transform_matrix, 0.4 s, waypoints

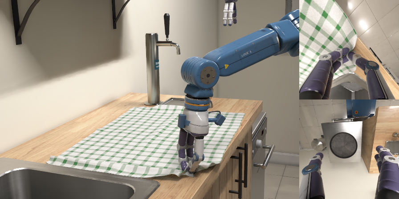R 533 -233 1226, 0 0 -100, 0 100 0, 126, tips 0 -75 146, 12 74 147, -12 74 147. L 391 793 935, 10 5 -99, -70 71 -3, 0, tips 0 6 146, 12 -7 147, -12 -6 148. Camera 76 1709 1340, 40 -88 -23, -91 -41 -4
right matrix: -1.000 -0.003 -0.003 0.533 -0.003 1.000 0.000 -0.233 0.003 0.000 -1.000 1.226; gripper: 0.126; thumb: 0.000 -0.075 0.146; index: 0.012 0.074 0.147; middle: -0.012 0.074 0.147
left matrix: -0.704 -0.703 0.099 0.391 -0.701 0.711 0.054 0.793 -0.108 -0.032 -0.994 0.935; gripper: 0.000; thumb: 0.000 0.006 0.146; index: 0.012 -0.007 0.147; middle: -0.012 -0.006 0.148

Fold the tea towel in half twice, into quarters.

right matrix: -1.000 -0.003 -0.003 0.533 -0.003 1.000 0.000 -0.234 0.003 0.000 -1.000 1.226
left matrix: -0.716 -0.697 0.037 0.396 -0.695 0.717 0.051 0.779 -0.062 0.011 -0.998 0.980; thumb: 0.000 -0.020 0.131; index: 0.012 0.014 0.137; middle: -0.012 0.015 0.136
